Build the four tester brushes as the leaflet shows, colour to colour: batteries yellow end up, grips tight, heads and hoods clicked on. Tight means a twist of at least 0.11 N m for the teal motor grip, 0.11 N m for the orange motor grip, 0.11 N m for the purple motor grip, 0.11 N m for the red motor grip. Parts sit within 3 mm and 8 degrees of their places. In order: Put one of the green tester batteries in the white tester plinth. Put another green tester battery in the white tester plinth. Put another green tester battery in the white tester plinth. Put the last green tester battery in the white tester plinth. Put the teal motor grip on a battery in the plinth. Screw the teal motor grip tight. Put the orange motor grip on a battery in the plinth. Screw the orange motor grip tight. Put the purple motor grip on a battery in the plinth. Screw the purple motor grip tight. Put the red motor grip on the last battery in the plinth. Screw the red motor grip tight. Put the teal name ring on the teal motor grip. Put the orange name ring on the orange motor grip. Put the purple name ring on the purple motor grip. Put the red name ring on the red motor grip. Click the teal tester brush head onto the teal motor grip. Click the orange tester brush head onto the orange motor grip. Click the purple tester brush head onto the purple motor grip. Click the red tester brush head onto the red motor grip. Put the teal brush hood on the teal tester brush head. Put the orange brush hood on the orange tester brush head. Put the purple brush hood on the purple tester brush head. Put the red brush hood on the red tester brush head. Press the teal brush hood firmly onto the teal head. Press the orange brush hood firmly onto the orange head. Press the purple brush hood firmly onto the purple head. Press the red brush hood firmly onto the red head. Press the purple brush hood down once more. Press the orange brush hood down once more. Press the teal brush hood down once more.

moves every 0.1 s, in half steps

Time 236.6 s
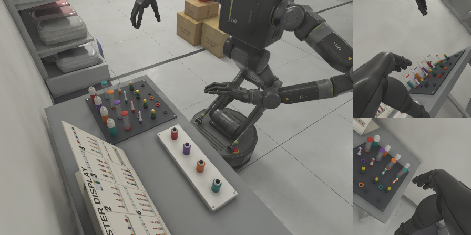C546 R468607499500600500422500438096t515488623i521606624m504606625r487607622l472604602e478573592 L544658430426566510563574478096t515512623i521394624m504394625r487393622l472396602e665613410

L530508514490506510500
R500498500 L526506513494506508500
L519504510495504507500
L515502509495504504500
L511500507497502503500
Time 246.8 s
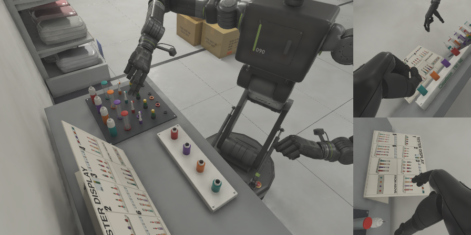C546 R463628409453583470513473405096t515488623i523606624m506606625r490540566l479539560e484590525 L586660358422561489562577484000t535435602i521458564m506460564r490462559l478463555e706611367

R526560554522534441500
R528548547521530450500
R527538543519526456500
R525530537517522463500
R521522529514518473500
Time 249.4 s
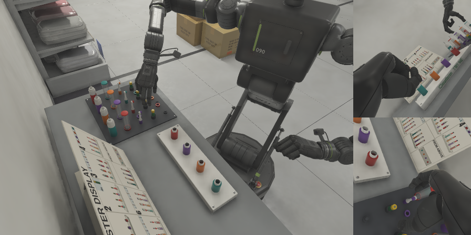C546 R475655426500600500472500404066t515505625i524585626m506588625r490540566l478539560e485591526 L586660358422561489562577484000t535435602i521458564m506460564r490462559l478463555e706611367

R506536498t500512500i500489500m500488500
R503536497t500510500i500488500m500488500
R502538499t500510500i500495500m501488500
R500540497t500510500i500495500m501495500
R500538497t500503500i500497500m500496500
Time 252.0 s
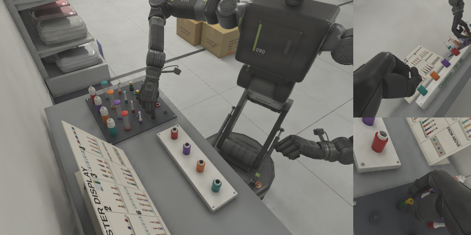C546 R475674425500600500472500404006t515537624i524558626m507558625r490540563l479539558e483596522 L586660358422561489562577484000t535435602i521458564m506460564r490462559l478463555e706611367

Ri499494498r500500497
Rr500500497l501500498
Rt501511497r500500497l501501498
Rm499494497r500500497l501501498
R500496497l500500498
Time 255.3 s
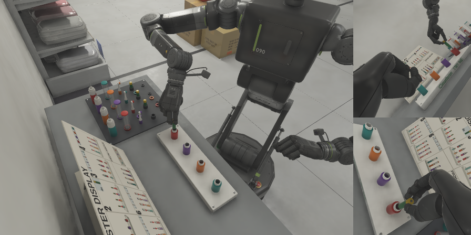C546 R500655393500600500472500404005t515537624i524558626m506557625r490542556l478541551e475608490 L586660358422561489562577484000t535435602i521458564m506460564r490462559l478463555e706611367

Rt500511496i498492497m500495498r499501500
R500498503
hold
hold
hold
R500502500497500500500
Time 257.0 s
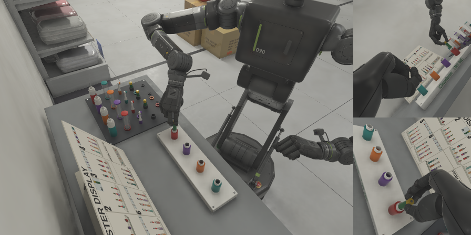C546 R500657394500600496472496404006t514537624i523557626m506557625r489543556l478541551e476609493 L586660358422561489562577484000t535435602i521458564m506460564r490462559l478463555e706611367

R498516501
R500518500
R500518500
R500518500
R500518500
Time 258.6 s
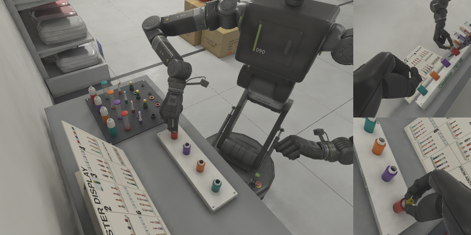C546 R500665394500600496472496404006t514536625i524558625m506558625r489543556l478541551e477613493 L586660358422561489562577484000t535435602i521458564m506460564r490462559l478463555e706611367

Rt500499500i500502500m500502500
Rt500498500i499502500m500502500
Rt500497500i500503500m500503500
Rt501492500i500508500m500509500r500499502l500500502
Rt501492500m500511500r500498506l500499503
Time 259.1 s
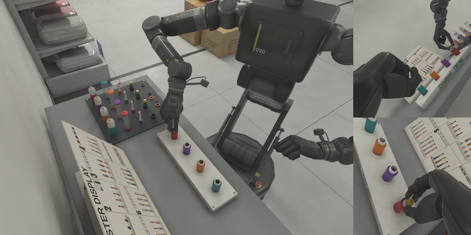C546 R501665394501600496472496404016t514532625i524563625m506563625r490542557l478541551e477613493 L586660358422561489562577484000t535435602i521458564m506460564r490462559l478463555e706611367

Rm500507500r500499505l501498506
Rm500501500l500499504
Rr500500502l500500503
Rr500500502l500500502
hold
Rr500500502l501500501
Rl501500501
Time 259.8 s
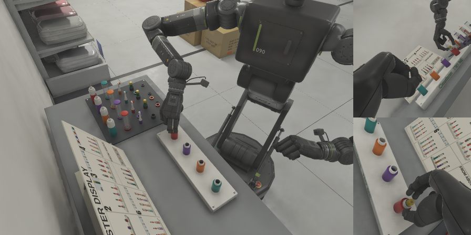C546 R501665394501600496472496404027t515526625i524567625m506568625r490541564l479540558e477613493 L586660358422561489562577484000t535435602i521458564m506460564r490462559l478463555e706611367

hold
Rr500499501l500499501
R500494500
R500484500r500499501
R498470501
R498458501e493476501
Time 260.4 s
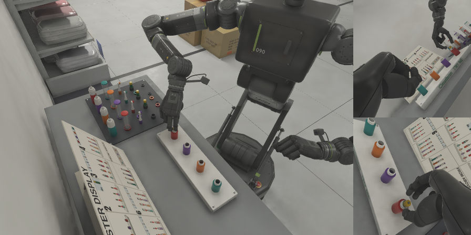C546 R500661394500600496472496404027t515526625i524567625m506568625r490540566l479539560e477611493 L586660358422561489562577484000t535435602i521458564m506460564r490462559l478463555e706611367

R490456513
R477462532
R460474556502500499500
R447484571502500499500
R439494581
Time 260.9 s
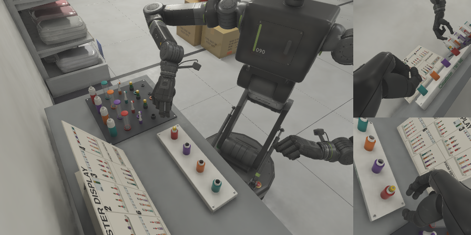C546 R491654406501600496471497404027t515526625i524567625m506568625r490540566l479539560e477602506 L586660358421561489562577484000t535435602i521458564m506460564r490462559l478463555e706611367

R435500584503500500500
R437502585
R437502585503500500500
R439502586
R440500588503500500500
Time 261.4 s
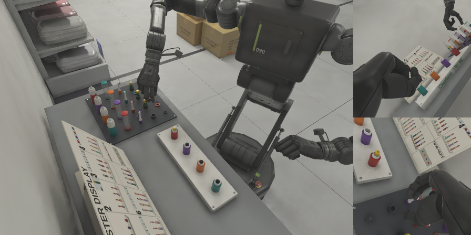C546 R475655429500600498472498404027t515526625i524567625m506568625r490540566l479539560e486590528 L586660358421561489562577484000t535435602i521458564m506460564r490462559l478463555e706611367

R442508584
R450526574503500500500
R462544554
R479558528
R492560506
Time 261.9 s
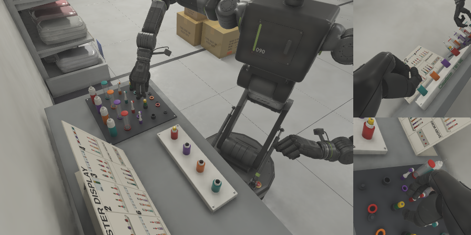C546 R465665443500600499472499404027t515526625i524567625m506568625r490540566l479539560e492583535 L586660359422561488562577484000t535435602i521458564m506460564r490462559l478463555e706611367

R499554498
R500542497
R500530497
R500518497
hold
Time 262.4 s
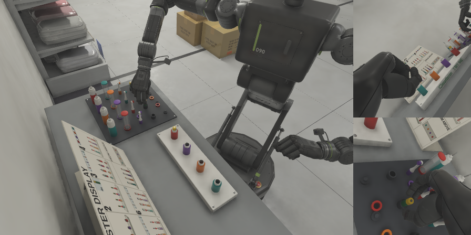C546 R465673443500600500472500404027t515526625i524567625m506568625r490540566l479539560e489587532 L586660359422561489562577484000t535435602i521458564m506460564r490462559l478463555e706611367

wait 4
R499498496
hold
hold
hold
Rt500506500i500495500m501496500
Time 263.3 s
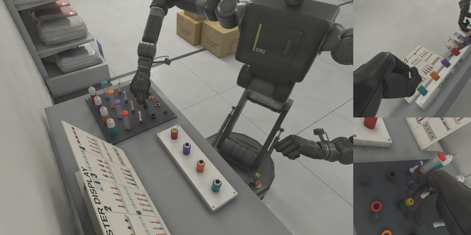C546 R465673443500600500472500404027t515526625i524567625m506568625r490540566l479539560e489587532 L586660359422561489562577484000t535435602i521458564m506460564r490462559l478463555e706611367

hold
Rt500506500i500494500m500496500
Rt500505500i500494500m500496500
Rt500505500i500494500m500496500
Rt500505500i500494500m500495500
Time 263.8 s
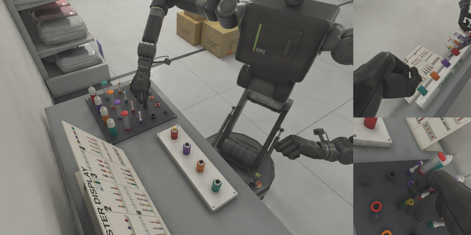C546 R465673443500600500472500404009t515535625i524558626m507561625r490540566l479539560e489587532 L586660359422561489562577484000t535435602i521458564m506460564r490462559l478463555e706611367

Rt500505500i500494500m500495501
Rt500502499i499497499m499500500
Rt500507497i499497498m500498498r500500499
Rt501513495i498496498m500496497r500500497l501501498
Rt502513495i499495498m500494497
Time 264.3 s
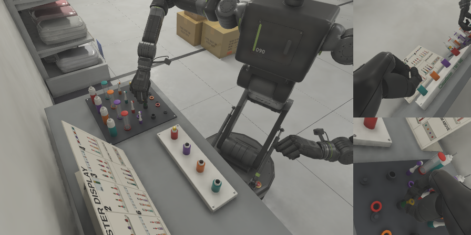C546 R465673443500600500472500404005t515538624i524555625m506560625r490540564l479539558e489587532 L586660359422561489562577484000t535435602i521458564m506460564r490462559l478463555e706611367

Rt501509497i499496499m500495498r500500497l501500497
Rr500500497l501500497
hold
Ri499495498r500500497l500500498
hold
Rt501510497m499494497r500501497l500500498
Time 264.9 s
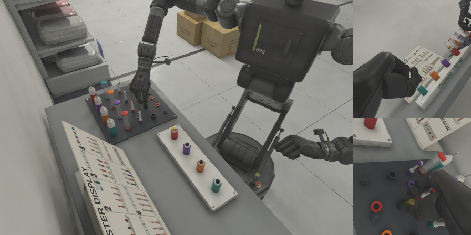C546 R465673443500600500472500404005t515538624i524555625m507560625r490540559l479539554e489587532 L586660359422561489562577484000t535435602i521458564m506460564r490462559l478463555e706611367

R499494498l500501498
R499484498r500501498
R499470498m500494498r500501498l500501499
R499458498
R500444497
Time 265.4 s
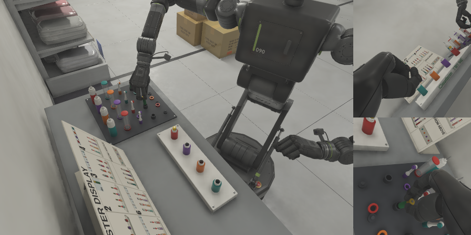C546 R465666443500600500472499404004t515538624i524554625m506560625r490541556l478541552e490585534 L586660359422561489562577484000t535435602i521458564m506460564r490462559l478463555e706611367

R503434497t501510497m500493497r500502499l500501499e516488520
R510426484
R522424464t501511497
R539440443m500492497
R549466424t501511496i498495498
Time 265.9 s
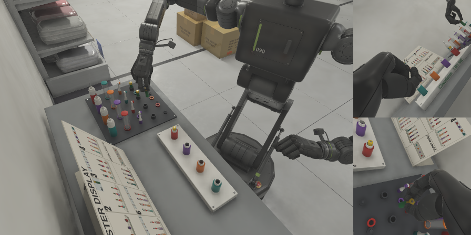C546 R471649434500600500472499404004t515538624i524554625m506560625r490543556l478542551e491584535 L586660359422561488562577484000t535435602i521458564m506460564r490462559l478463555e706611367

R557488415t501512496
R560496412
R562498411m499491496
R559500411
R557502412
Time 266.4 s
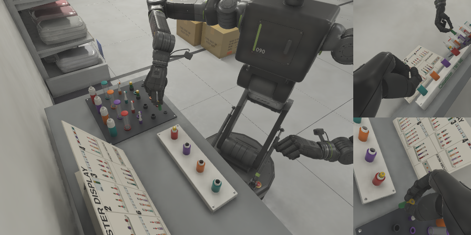C546 R487649412500600500472500404004t515538624i523554625m505560625r490543556l478542551e480596516 L586660358422561489562577484000t535435602i521458564m506460564r490462559l478463555e706611367

R557500412
R559498411e477538390
R559496411e483532385
R560496415e493530387
R556498420e501528393
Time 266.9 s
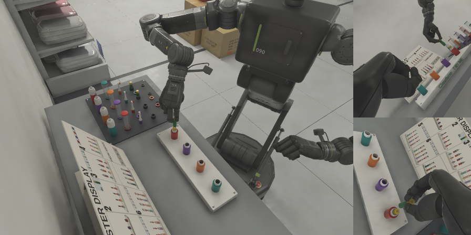C546 R502648389500600500471500404004t515538624i523554625m505560625r490543556l478542551e475607487 L586660358422561489562577484000t535435602i521458564m506460564r490462559l478463555e706611367

R551498427e508520403
R546504436
R536510450
R525524467
R512528483
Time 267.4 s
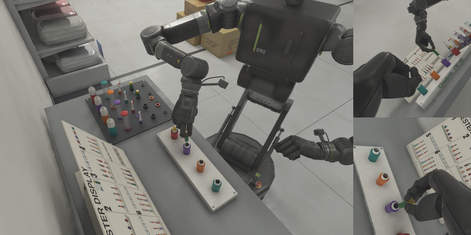C546 R512652375500600500471500404004t515538624i523554625m505560625r490543556l478542551e478612467 L587660358422561489562577485000t535435602i521458564m506460564r490462559l478463555e706611367

R503526495
R501516502
R500508503t500512496
hold
hold
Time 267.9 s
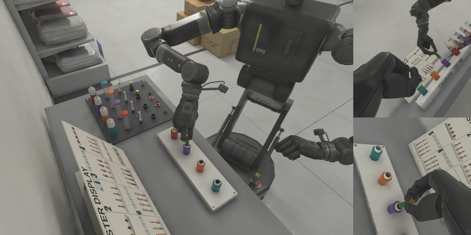C546 R513655375500600500472500404004t515538624i523554625m505560625r490543556l478542551e479614467 L586660358422561489562577484000t535435602i521458564m506460564r490462559l478463555e706611367

hold
hold
hold
R498498504
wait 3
R501500502501500502500
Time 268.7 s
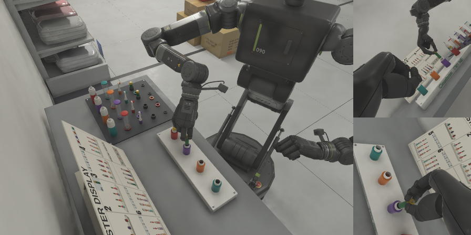C546 R512655375500600500471500404004t515538624i523554625m505560625r490543556l478542551e479614467 L586660358422561489562577484000t535435602i521458564m506460564r490462559l478463555e706611367

R503502500501500504500
R504502499501500504500
R503502500501500504500t500512496i499496499
R501504502
R500506500
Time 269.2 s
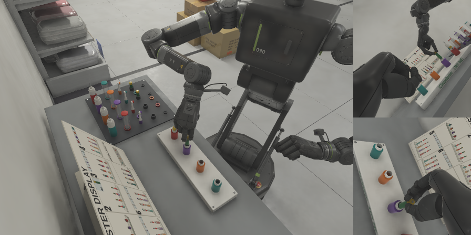C546 R513656375496600501472500404004t514538624i523554625m505560625r490543556l478542551e479615466 L587660358422561489562577484000t535435602i521458564m506460564r490462559l478463555e706611367

R498508501
R498510501
R498516501
R500518500
R501520502
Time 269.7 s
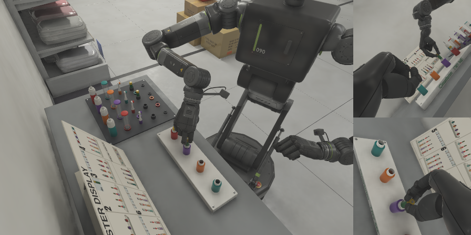C546 R513660375497600501471500404004t514538624i523554625m505560625r490543556l478542551e480616466 L586660358422561489562577484000t535435602i521458564m506460564r490462559l478463555e706611367

R500520503
R500518503
R498514501
R498510501t499512495m501491495
R498508501
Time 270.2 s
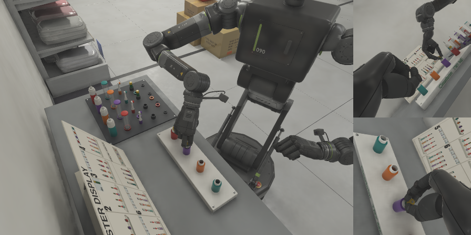C546 R513665375497600501472500404004t514538624i523554625m506560625r490543556l478542551e480619467 L586660358422561489562577484000t535435602i521458564m506460564r490462559l478463555e706611367

hold
hold
hold
Rt501506498i500499499m499495498
Rt501500500i500501500m500499500
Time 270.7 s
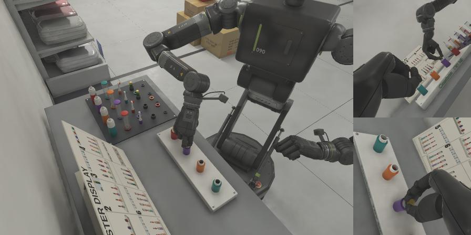C546 R513665375497600501472500404005t513537624i523553625m506561625r490543556l478542551e481619467 L587660358422561489562577484000t535435602i521458564m506460564r490462559l478463555e706611367

Rt500499500m500501500
Rt500499500i500502500m501502500
Rt500498500i500502500m500502500
Rt500498500i500503500m500502500
Rt501491500i500513500m500508500r500498504l500499503
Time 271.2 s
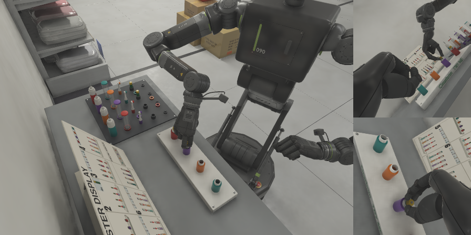C546 R513665375496600501471500404015t514533624i523560625m507566625r490542557l478541552e481619467 L587660358422561489562577484000t535435602i521458564m506460564r490462559l478463555e706611367

hold
Ri500508500m500504500r500498507l501498506
Rt501497500m499499500
Rm499497500r500500504l500500503
Rr500500502l500500502
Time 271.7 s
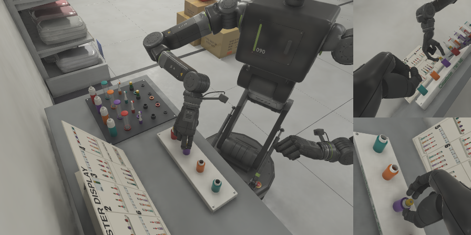C546 R513665375496600501471500404027t515526624i523567625m506568625r490541564l478540558e481619467 L586660358421561489562577484000t535435602i521458564m506460564r490462559l478463555e706611367

Rm500499500r500500502
Rl501499502
Rr500500501
R500492500
R500482500
R498466501e492480496
R495454504e489472499
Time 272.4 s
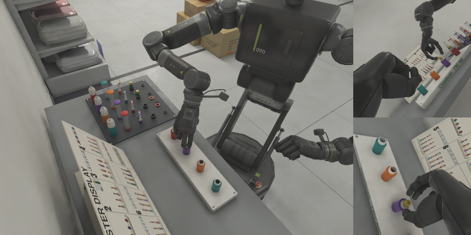C546 R513661375496600501471500404027t515526624i523568625m506568625r490540566l479539560e480617466 L586660358421561489562577484000t535435602i521458564m506460564r490462559l478463555e706611367

R485454520
R470464542
R453476566
R444488580500500497500
R437498590
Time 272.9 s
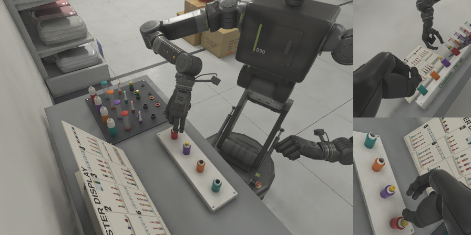C546 R504654387497600501471500404027t515526624i523568625m506568625r490540566l479539560e476610481 L587660358421561489562577484000t535435602i521458564m506460564r490462559l478463555e706611367

R435502594
R435502597
R436500596499500498500
R435498594
R435498591
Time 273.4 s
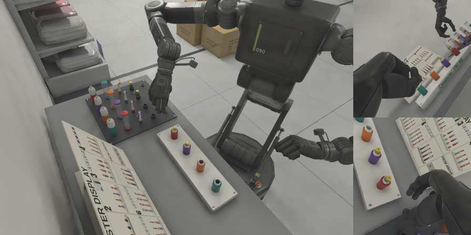C546 R487654412498600500471499404027t515526624i523568625m506568625r490540566l479539560e479599513 L586660358421561489562577484000t535435602i521458564m506460564r490462559l478463555e706611367

R435498591
R435498591500500497500
R435500591
R435500591
R435502591e545462551
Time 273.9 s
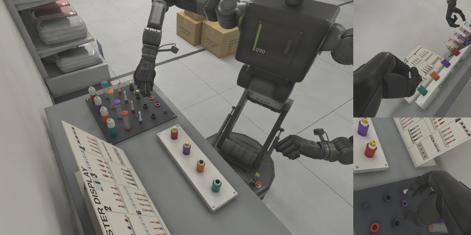C546 R470654436499600500471499404027t515526624i523568625m506568625r490540566l479539560e491584534 L586660359421561489562577484000t535435602i521458564m506460564r490462559l478463555e706611367

R434502593
R436508589
R439522583502500499500
R452540562
R474558531
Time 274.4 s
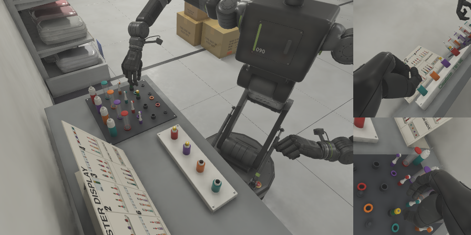C546 R454658458500600500471500404027t515526624i523568625m506568625r490540566l479539560e498579542 L586660359421561489562577484000t535435602i521458564m506460564r490462559l478463555e706611367

R492566509
R500562500
R502548499500500500500
R502534499
R500518500
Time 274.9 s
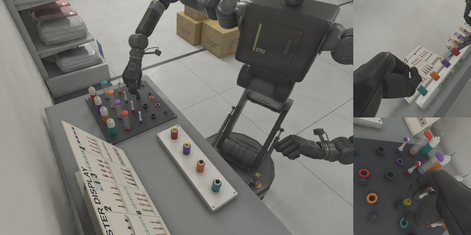C546 R453673459500600500471500404027t515526624i523568625m506568625r490540566l479539560e494583538 L586660359422561489562577484000t535435602i521458564m506460564r490462559l478463555e706611367

R500508500
hold
hold
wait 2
R502500496
R502500493
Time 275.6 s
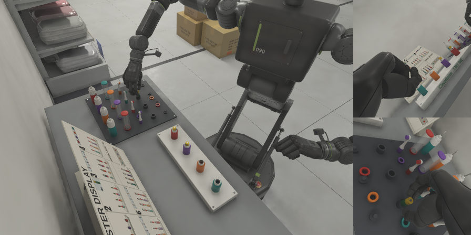C546 R454674460500600500471500404027t515526624i523568625m506568625r490540566l479539560e494583538 L586660359422561489562577484000t535435602i521458564m506460564r490462559l478463555e706611367

hold
R500498497
hold
hold
Rt500504500i500497500m500496500
hold
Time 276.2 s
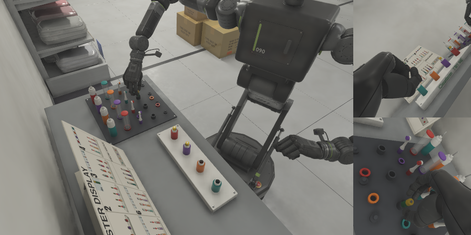C546 R454674459500600500471500404023t515528624i523566625m506566625r490540566l479539560e494583538 L586660359422561489562577484000t535435602i521458564m506460564r490462559l478463555e706611367

Rt500504500i500497500m500496500
Rt500504500i500497500m500496500
Ri500497500m500496500
Rt500503500i500497500m500495500
Rt500503500i500497500m500495500
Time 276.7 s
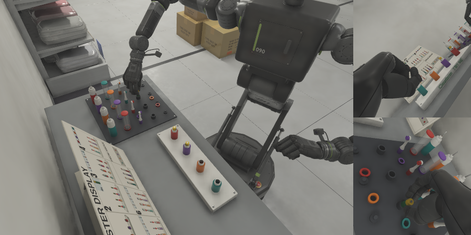C546 R454674459500600500471500404012t515533624i523561625m506559625r490540566l479539560e494583538 L586660359422561489562577484000t535435602i521458564m506460564r490462559l478463555e706611367

Rt500504500i500497500m500495500
Ri500496500m500495500
Rt500499500m501500500
Rt500503499i500501500m500499499
Rt501509497i499499499m500497498r500500499l500501498
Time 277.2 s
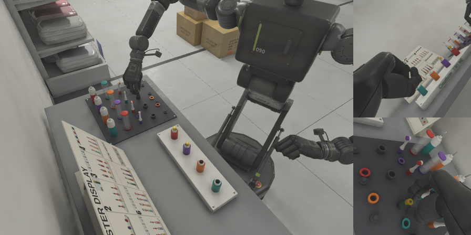C546 R454674459500600500471500404008t515534624i524559625m507556625r490540566l479539560e494583538 L586660359422561489562577484000t535435602i521458564m506460564r490462559l478463555e706611367

Rt501514495i499496498m499494497r500500497l500500497
Rt501512496l501500497
Rt500510497i499494498r500500497l501500497
R499492498t500507498i499494498m500497499r500500497
R499484498r500500497l500500498
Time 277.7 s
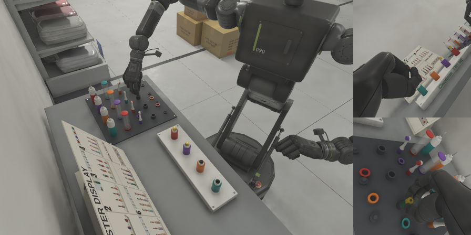C546 R454673459500600500471500404005t516537623i524560625m506554624r490540561l480539555e494583538 L586660359422561489562577484000t535435602i521458564m506460564r490462559l478463555e706611367

R499470498r500500497l500500498
R500456497l500500498
R500442497r500501497l500501498
R502430496
R509422485
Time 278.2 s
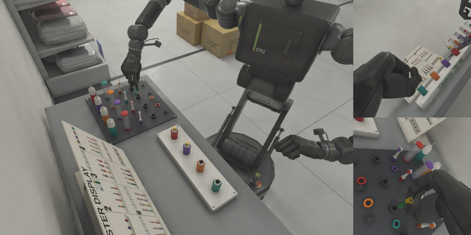C546 R454659459500600500471499404005t516537624i524560625m506554625r491541557l479540552e498579541 L586660359422561489562577484000t535435602i521458564m506460564r490462559l478463555e706611367

R522422470r499501499l500501499
R534440447e499504498
R545466425
R553486413m500498499r500501499l500501499
R557496412
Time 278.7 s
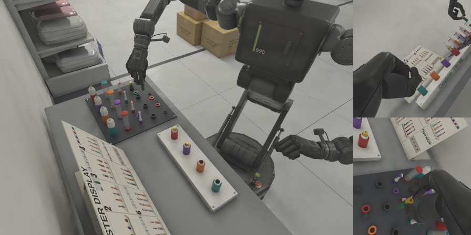C546 R465648442500600500471500404005t516537623i524560625m506554625r490542556l478542551e495581539 L586660358422561489562577484000t535435602i521458564m506460564r490462559l478463555e706611367

R560500412
R560500409
R559498411
R559496411
R559498414e457546419
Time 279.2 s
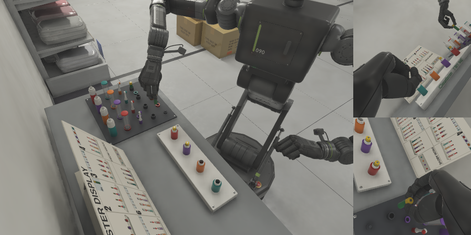C546 R481648420500600500471500404005t516537623i524560625m506554625r490542556l478542551e484593524 L586660358422561488562577484000t535435602i521458564m506460564r490462559l478463555e706611367

R558502416
R557502415
R557502415
R556498410
R555496409
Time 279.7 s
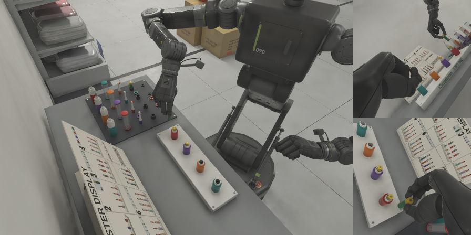C546 R496649397500600500471500404005t516537623i524560625m506554625r490542556l478542551e476605498 L586660358422561489562577484000t535435602i521458564m506460564r490462559l478463555e706611367

R556498410
R557498412t499507498r500501500
R560500415
R560498415e517514391
R558498416
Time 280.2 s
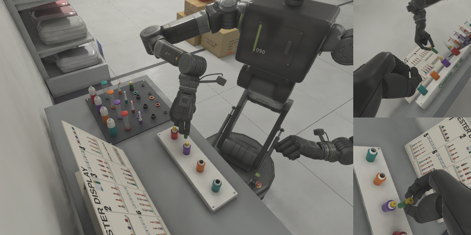C546 R511649374500600500471500404005t515537624i524559625m506554625r490543556l478542551e478612468 L586660358422561489562577484000t535435602i521458564m506460564r490462559l478463555e706611367

R552498419
R547500425t501509498i499493498m500497499
R542502435t501510497m500496499
R535510451t501511496i498492497m500496498
R525522467
